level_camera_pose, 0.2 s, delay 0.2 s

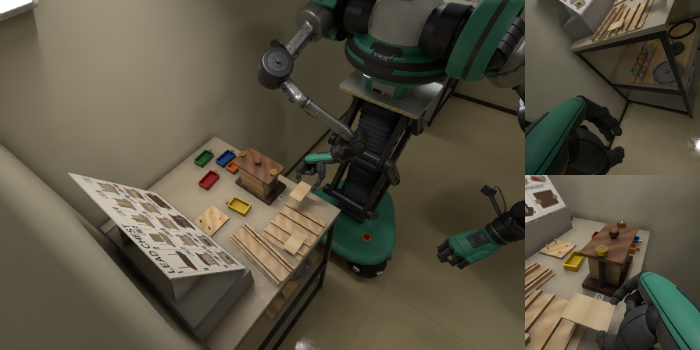R 75 787 588, -34 84 -43, -78 0 62, 25, tips 16 19 124, 15 74 125, 7 45 63, -10 43 56, -22 42 51. L 457 828 336, 0 100 0, 98 0 18, 13, tips 15 -33 124, 24 -61 125, 7 -61 125, -10 -40 66, -21 -39 60. Base. Camera 1672, -7 78 63, 100 9 0
R519697397466584457422500562025t500500500i500500500m500500500r500500500l500500500 L614707334500600500598500518013t500500500i500500500m500500500r500500500l500500500 B500500500

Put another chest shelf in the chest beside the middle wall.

R523695407467583456422503562010t500512498i501489498l501499501 Li501499500
